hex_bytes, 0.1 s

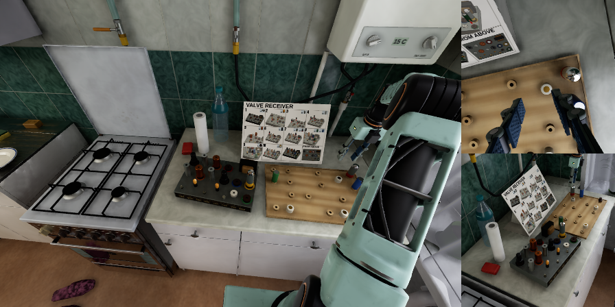R 494 547 557, 0 99 10, 100 1 -7, 46. Base. Camera 713, 0 69 72, 100 0 0

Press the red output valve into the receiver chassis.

82C8EA84D7FA810816AB6800800800
